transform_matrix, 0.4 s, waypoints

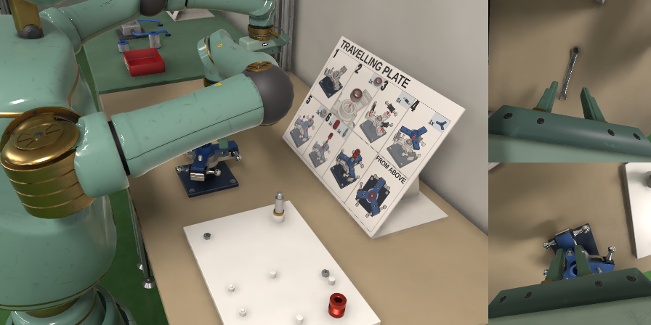R 430 69 85, 1 0 -100, -22 -98 0, 21. L 646 329 94, 0 -1 -100, -99 -13 0, 44. Base. Camera 107 -796 640, 33 76 -56, 92 -40 0
right matrix: 0.975 -0.221 0.008 0.430 -0.221 -0.975 -0.005 0.069 0.009 0.003 -1.000 0.085; gripper: 0.021
left matrix: 0.130 -0.992 -0.003 0.646 -0.991 -0.130 -0.006 0.329 0.005 0.004 -1.000 0.094; gripper: 0.044
base: 0.000 0.000 0.000

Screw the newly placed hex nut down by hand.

right matrix: 0.960 0.282 0.008 0.430 0.282 -0.960 -0.001 0.068 0.008 0.003 -1.000 0.085
